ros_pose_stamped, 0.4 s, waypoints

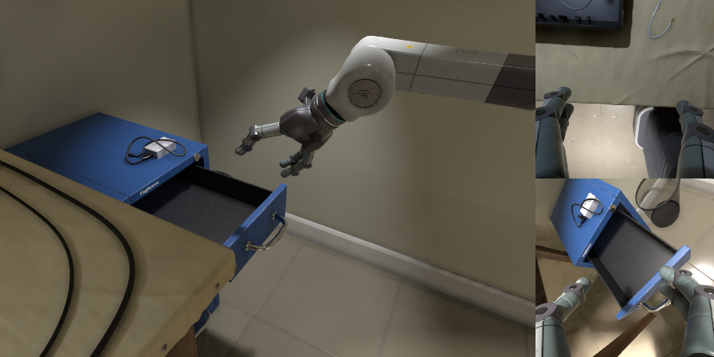R 642 -468 711, 68 2 -74, -56 -64 -53, 85, tips 0 -52 146, 12 51 147, -12 51 146. L 566 362 822, 0 0 -100, 0 -100 0, 126, tips 0 75 145, 12 -74 147, -12 -74 147. Camera 366 40 1043, 39 -74 -55, -87 -49 3
right_pose: {position: {x: 0.6422, y: -0.4684, z: 0.7106}, orientation: {x: -0.846, y: 0.390, z: -0.326, w: 0.160}}
right_gripper: {position: 0.0854}
right_thumb: {thumb_x: 0.0000, thumb_y: -0.0516, thumb_z: 0.1457}
right_index: {index_x: 0.0115, index_y: 0.0507, index_z: 0.1471}
right_middle: {middle_x: -0.0115, middle_y: 0.0510, middle_z: 0.1464}
left_pose: {position: {x: 0.5664, y: 0.3622, z: 0.8223}, orientation: {x: -1.000, y: 0.000, z: 0.001, w: 0.000}}
left_gripper: {position: 0.1261}
left_thumb: {thumb_x: 0.0000, thumb_y: 0.0752, thumb_z: 0.1454}
left_index: {index_x: 0.0115, index_y: -0.0741, index_z: 0.1465}
left_middle: {middle_x: -0.0115, middle_y: -0.0741, middle_z: 0.1465}

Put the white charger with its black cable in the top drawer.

right_pose: {position: {x: 0.7705, y: -0.4882, z: 0.7290}, orientation: {x: -0.933, y: 0.182, z: -0.304, w: 0.065}}
right_thumb: {thumb_x: 0.0000, thumb_y: -0.0519, thumb_z: 0.1457}
right_index: {index_x: 0.0115, index_y: 0.0511, index_z: 0.1470}
right_middle: {middle_x: -0.0115, middle_y: 0.0512, middle_z: 0.1471}
left_pose: {position: {x: 0.5667, y: 0.3621, z: 0.8221}, orientation: {x: -1.000, y: 0.000, z: 0.001, w: 0.000}}
